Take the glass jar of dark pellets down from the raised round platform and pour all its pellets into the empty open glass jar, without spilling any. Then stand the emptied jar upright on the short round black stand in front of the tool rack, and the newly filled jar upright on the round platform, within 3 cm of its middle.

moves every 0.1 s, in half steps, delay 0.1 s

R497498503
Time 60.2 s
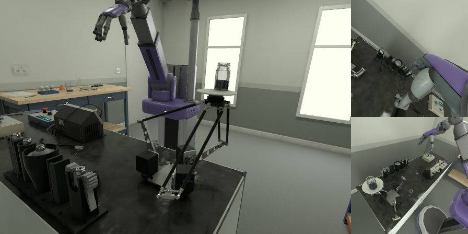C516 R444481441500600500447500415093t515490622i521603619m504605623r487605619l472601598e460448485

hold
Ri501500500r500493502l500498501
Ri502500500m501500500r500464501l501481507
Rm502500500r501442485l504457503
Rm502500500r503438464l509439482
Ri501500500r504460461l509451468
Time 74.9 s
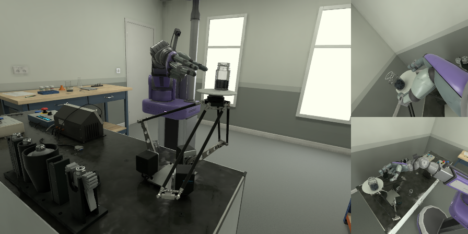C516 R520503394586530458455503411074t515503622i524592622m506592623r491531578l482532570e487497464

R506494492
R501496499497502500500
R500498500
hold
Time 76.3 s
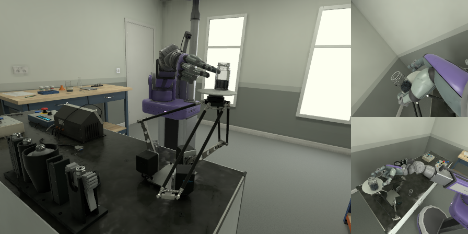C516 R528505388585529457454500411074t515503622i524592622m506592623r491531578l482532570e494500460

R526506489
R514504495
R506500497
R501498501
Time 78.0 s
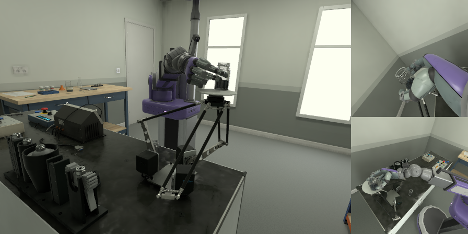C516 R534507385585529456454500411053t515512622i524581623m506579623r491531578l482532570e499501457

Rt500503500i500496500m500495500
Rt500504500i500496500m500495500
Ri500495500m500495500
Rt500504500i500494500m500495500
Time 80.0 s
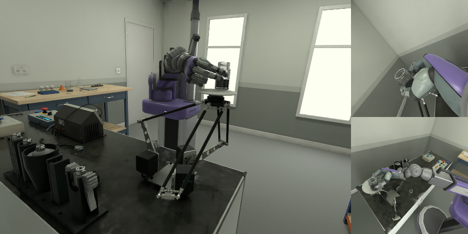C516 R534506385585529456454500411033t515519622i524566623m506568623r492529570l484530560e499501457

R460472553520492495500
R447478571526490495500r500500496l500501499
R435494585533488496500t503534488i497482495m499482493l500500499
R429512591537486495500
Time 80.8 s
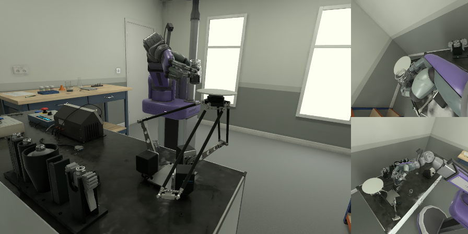C516 R515507411591535479467534412033t514519622i524566623m507568623r492528565l483531556e478492471

R440580573535486496500i497482495r500501498
R440584570534486495500
R442590567533486496500
R444592566531486495500
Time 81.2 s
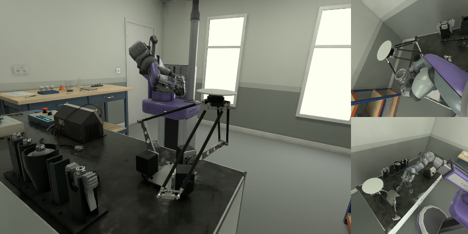C516 R504522425594535495476554420033t514519622i524566623m507568623r492529564l483531556e466499476

R447594563531488498500
R448596561530488496500
R451600559528490498500
R454602556525490498500
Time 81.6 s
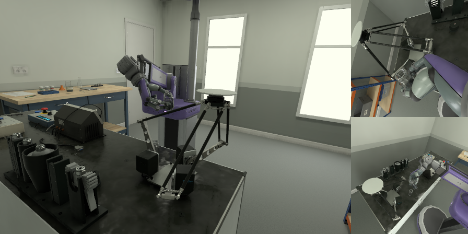C516 R494539437595531509484570430033t514519622i524566623m507568623r492529564l483531556e456511479

R460600550524492499500
R464596543523494498500
R470588535518496499500
R474580528516498499500
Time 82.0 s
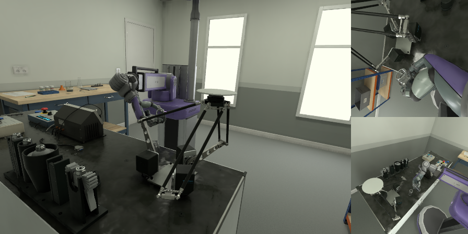C516 R486558447595526518489581442033t514519622i524566623m507568623r492529564l483531556e449526481

R481570521513500499500
R487562518514502497500
R493548513517506497500
R497534508523512495500
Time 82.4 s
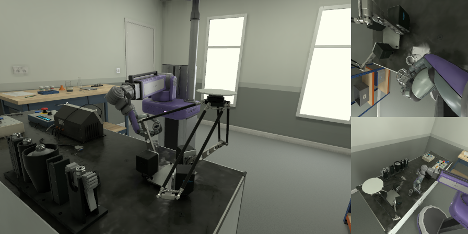C516 R483574452595522521491587451033t514519622i524566623m507568623r492529564l483531556e445539482

R503518506528516495500
R506508503533518493500
R508502500534520492500
R509500497533522491500
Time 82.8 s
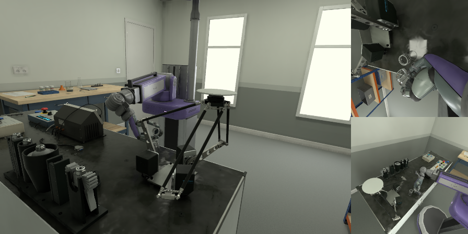C516 R483577452598514514491595469033t514519622i524566623m507568623r492529564l483531556e445542481

R507500499531520489500
R506500500527516490500
R504500499520512492500
R503500500511508495500
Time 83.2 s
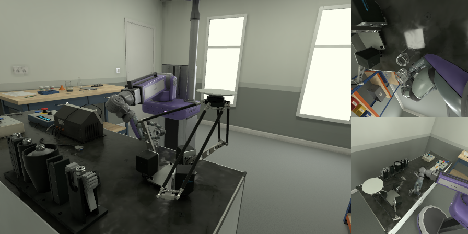C516 R485577451600507504494599488033t514519622i524566623m507568623r492529564l483531556e445543480

R501498501506504497500
R500498503501502499500
hold
hold
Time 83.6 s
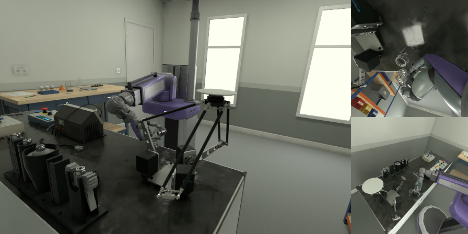C516 R485577451600504501496600493033t514519622i524566623m507568623r492529564l483531556e445544480

hold
hold
hold
hold
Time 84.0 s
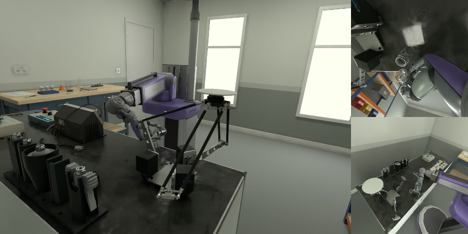C516 R485577451600504501496600493033t514519622i524566623m507568623r492529564l483531556e445544480

hold
hold
R499498501503500500500
R499498501507498499500
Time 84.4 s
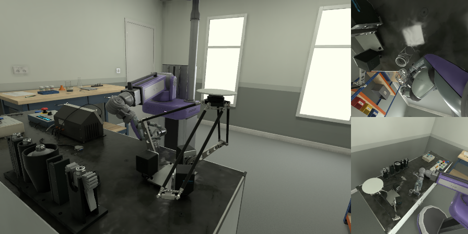C516 R485577451600504501496600493033t514519622i524566623m507568623r492529564l483531556e445544480

R499498499511496497500
R500498497516498496500
R503500497518502493500
R504500499521506490500
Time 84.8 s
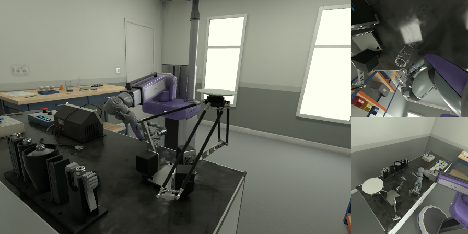C516 R485577450600502502498600502033t514519622i524566623m507568623r492529564l483531556e444544477

R504500499521510488500
R503498497521514488500
R501498499519516488500
R503498500519516488500
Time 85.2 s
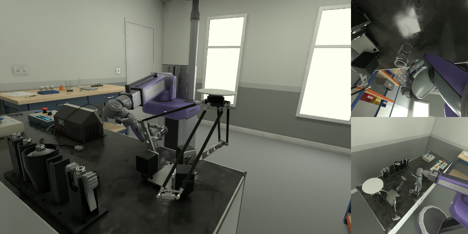C516 R487577449600494493507598517033t514519622i524566623m507568623r492529564l483531556e443548475

R503498500517514486500
R503496500516514488500
R501496499516514488500
R501496499516514488500
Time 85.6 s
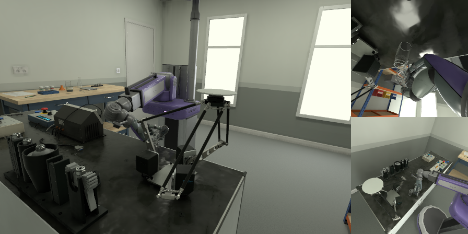C516 R487577448598488484516595525033t514519622i524566623m507568623r492529564l483531556e443550476

R501496499514512486500
R500496500513512487500
R500494500513510487500
R500494500513510487500
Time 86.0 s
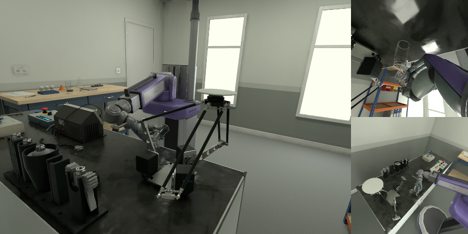C516 R487576447595482474526591533033t514519622i524566623m507568623r492529564l483531556e442553477

R501496499513510487500
R500496500513510487500
R500496500513510487500
R500496500513510487500
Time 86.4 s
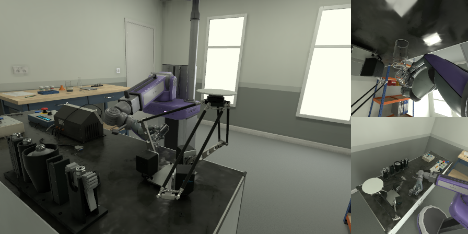C516 R488575447591477466536585539033t514519622i524566623m507568623r492529564l483531556e442555479

R499496499513510487500
R499496499513510487500
R499496499514510486500
R499496499513508485500
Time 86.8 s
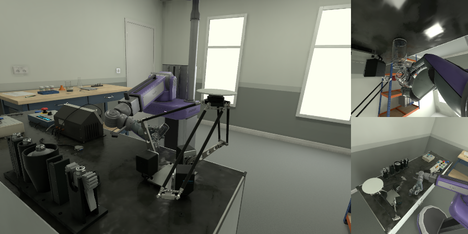C516 R488575446587473458545578543033t514519622i524566623m507568623r492529564l483531556e441557480

R499496499512508486500
R499496499512508486500
R499496499513510487500
R499496499514510486500
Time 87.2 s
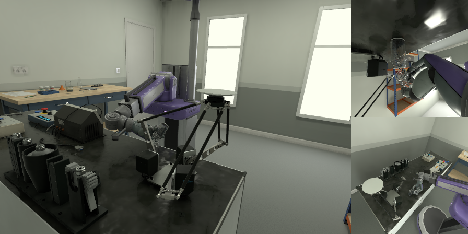C516 R487574445582469451554570547033t514519622i524566623m507568623r492529564l483531556e441560481

R499496499514508486500
R499494499516508485500
R496496499516508488500
R497496497516510488500
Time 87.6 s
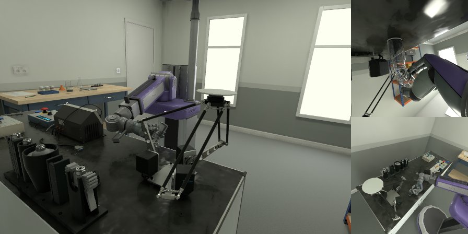C516 R487573444576467443563559550033t514519622i524566623m507568623r492529564l483531556e441562483

R497496497519510488500
R499494499520510489500
R497494497521510490500
R497494497521510490500
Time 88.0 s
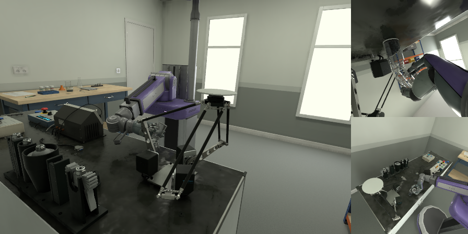C516 R487573443569470435570548552033t514519622i524566623m507568623r492529564l483531556e442564485

R497496497524508490500
R497494497524508490500
R497496497524508493500
R497494497524508493500
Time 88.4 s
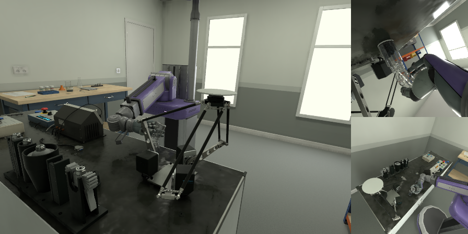C516 R486573441564477426576535555033t514519622i524566623m507568623r492529564l483531556e442563486

R497494497523506492500
R497494497523506489500
R497496497523504489500
R497496497523504489500
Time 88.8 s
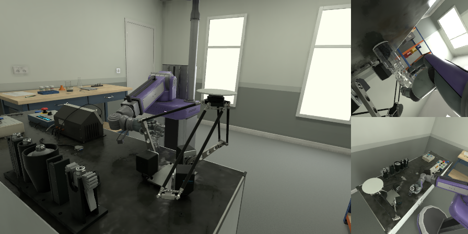C516 R486572440559485421580523556033t514519622i524566623m507568623r492529564l483531556e443562487

R497496497521504488500
R496496499520504489500
R496496499519502488500
R496496499514502489500
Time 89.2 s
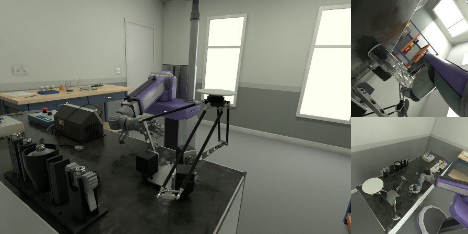C516 R485572439557493418582509556033t514519622i524566623m507568623r492529564l483531556e443562487

R497498500510502490500
R499498501507502493500
R499498501
hold
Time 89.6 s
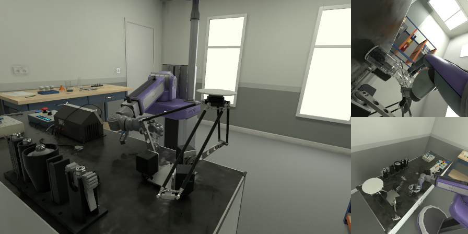C516 R485572439555495417583500556033t514519622i524566623m507568623r492529564l483531556e443562487

hold
R499492501
R497486503499500501500
R492478500493498507500
R485476496486498514500
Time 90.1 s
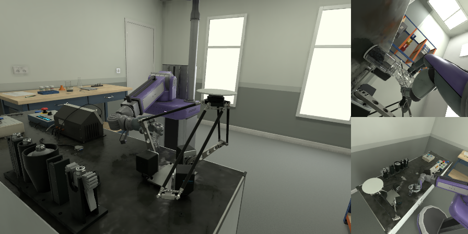C516 R485571439555495417583500556033t514519622i524566623m507568623r492529564l483531556e443562487

R473476487474496528500
R462480481465494539500
R454488475457492550500
R448496472454492556500
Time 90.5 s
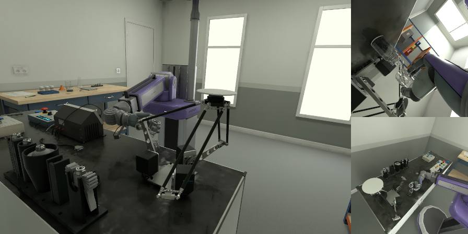C516 R480567437559493419580521556033t514519622i524566623m507568623r492529564l483531556e439555484

R447500471451494559500
R445500469451494559500
R448500467451492559500
R450502465451492559500
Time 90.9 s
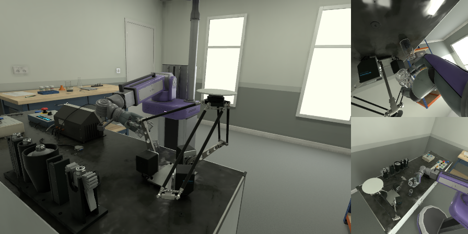C516 R471567431566491425561564546033t514519622i524566623m507568623r492529564l483531556e433547480

R452502463451492559500
R451502461450492560500
R454502458452492560500
R457502456452492560500
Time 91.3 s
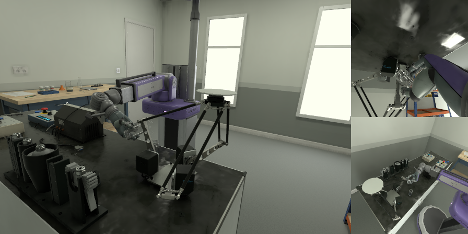C516 R462568424574495432527594522033t514519622i524566623m507568623r492529564l483531556e431541477

R460502453452494560500
R460502453450494560500
R461502451452494560500
R461502449452492560500
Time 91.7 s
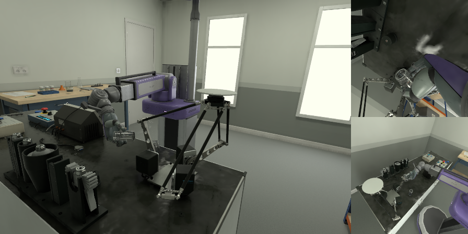C516 R454569415578504437488599491033t514519622i524566623m507568623r492529564l483531556e431538474

R464500446454494562500
R465500444454494562500
R467500446452494563500
R467500446454494562500
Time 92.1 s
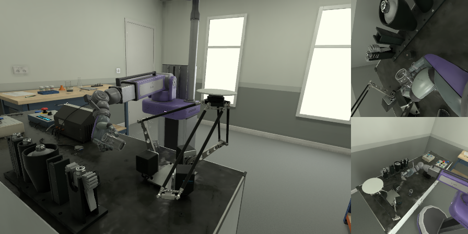C516 R446570403577518439450576458033t514519622i524566623m507568623r492529564l483531556e433540470

R468502444455494563500
R470504446458496563500
R474510450462496559500
R477516459468498550500
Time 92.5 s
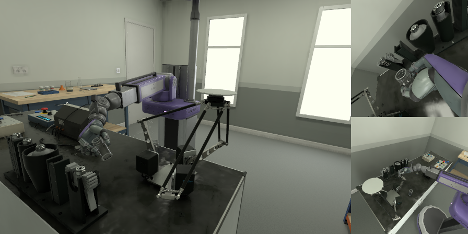C516 R440571392570532436429535439033t514519622i524566623m507568623r492529564l483531556e434547465

R483520469477500536500
R489522480484500524500
R494520491
R497516500
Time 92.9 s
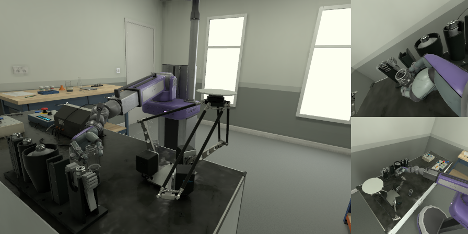C516 R437575386564538433425510434033t514519622i524566623m507568623r492529564l483531556e434552463

hold
hold
hold
R499498501
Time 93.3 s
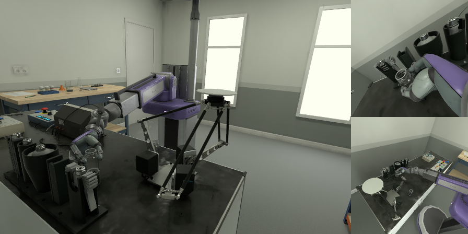C516 R436577386563538432425508434033t514519622i524566623m507568623r492529564l483531556e434554462

R499500501500500503500
R500504500
R501504501500500503500
R500504500
R499504501
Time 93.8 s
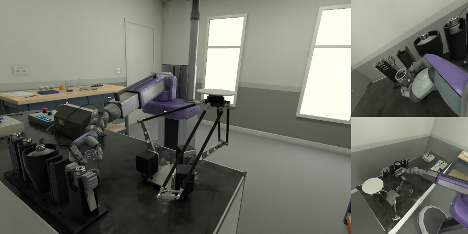C516 R437578386563539432425507434033t514519622i524566623m507568623r492529564l483531556e434555462

hold
R499504504
R500498503
hold
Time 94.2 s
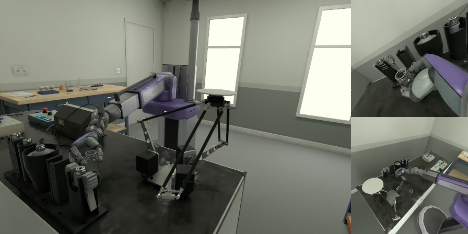C516 R437579386563539432425507434033t515519622i524566623m507568623r492529564l483531556e434556462

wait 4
Rt502518496i499491498m499491497
Rt501500500i501500500m501500500r500500499
Rt500499500i500501500m500501500r500500499
Rr499500500
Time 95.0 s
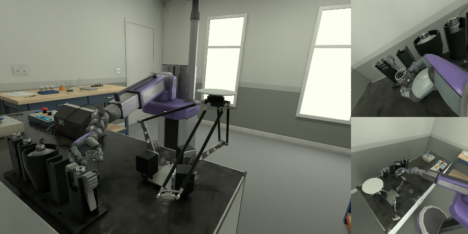C516 R437579386563539432425507434036t515517622i525567623m508569623r492529564l483531556e434556462

Rt500500499i499501500m500501500r499500500
Rm500501500r500500499
Rt500496500i500505500m500505500r500500501l500500501
Rt500495500i500511500m499509500r500500503l500501505
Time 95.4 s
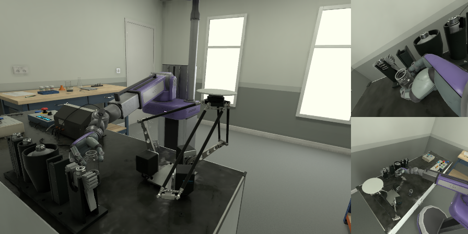C516 R437579386563539432425507434038t515516622i524568623m507570623r492529564l483531556e434556462

Rt500493500i500513500m499511500r499502510l500500505
Rt500495500i499512500m499510500l500501509
Rt500498500l500500505
Rt500501500r500501505l500502507
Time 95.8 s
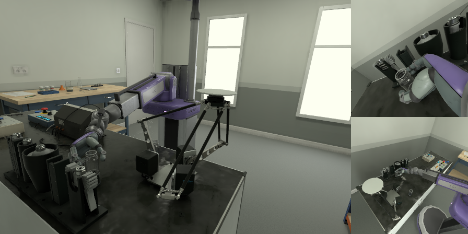C516 R437579386563539432425507434058t515509622i524582623m506582623r491530574l483531564e434556462

R497496506r500501503l500501502
R493492510l500501502
R484488518t501501500r500500501l500500504
R476484529
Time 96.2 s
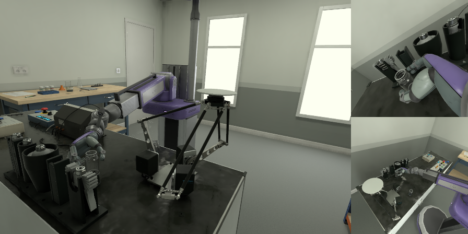C516 R436578386563539432425507434059t514510622i523584623m506584623r491531577l482532567e434555463

R474484548500494500500l500500502
R479486565500488500500l500501501
R496494579499478501500
R517502589499466501500
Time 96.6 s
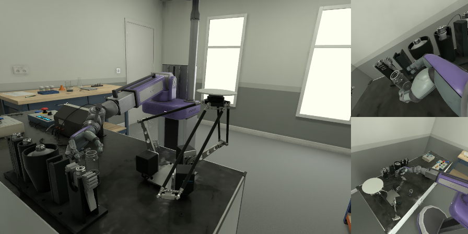C516 R432576396565539435428507431058t515511622i523584623m506584623r491531578l482532570e430553469

R540512593499456501500l500500501
R557516590497450500500
R572518586497448500500
R581518580497446500500
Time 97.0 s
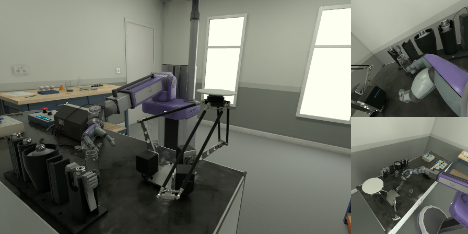C516 R440578413580539454449505414058t515511622i523584623m506584623r491531578l482532570e426555481

R588520576496444501500
R591518573494444500500
R587518569494448500500
R580516562496452499500
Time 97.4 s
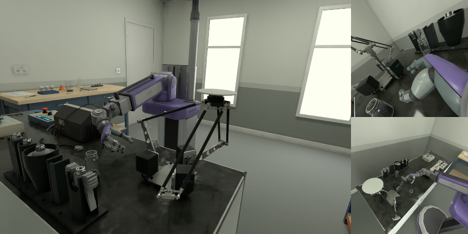C516 R457582428591538483480502402058t515511622i523584623m506584623r491531578l482532570e427558485

R563512548497462500500
R543508533497472500500
R525504520497484500500
R513502510500492500500
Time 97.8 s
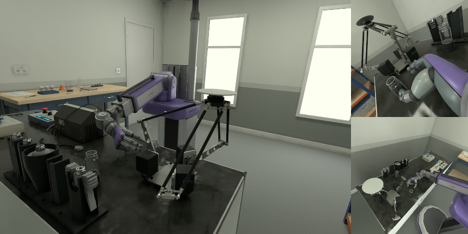C516 R468584437592538502502500400058t515511622i523584623m506584623r491531578l482532570e431561485

R504500504500496500500
hold
hold
hold
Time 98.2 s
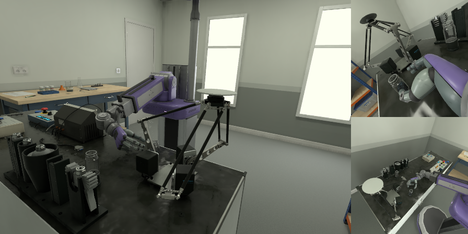C516 R469585438592538504505499400058t515511622i523584623m506584623r491531578l482532570e431562485

R506502503t500499500m500501499
R514506503
R530510505501500499500i500501500m500501500
R541514505
R547518505
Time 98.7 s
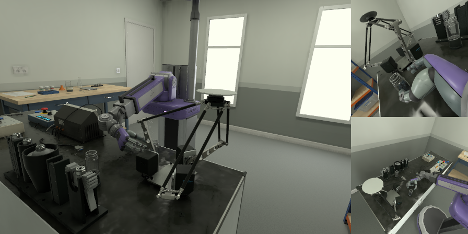C516 R473586438592538505505500400060t515510622i523585623m506585623r491531578l482532570e433563485

R547520505
R535516505
R525510503
R511504503
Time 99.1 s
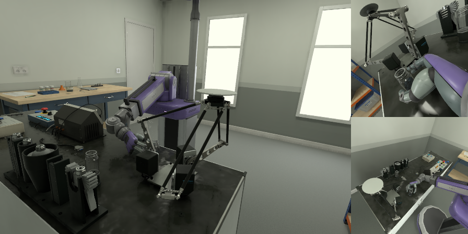C516 R481590439593538505505500400060t515510622i523585623m506585623r491531578l482532570e441566486

hold
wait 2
Rt500503500m500496500
Rt500504500i500499500m500495500
Rm500495500
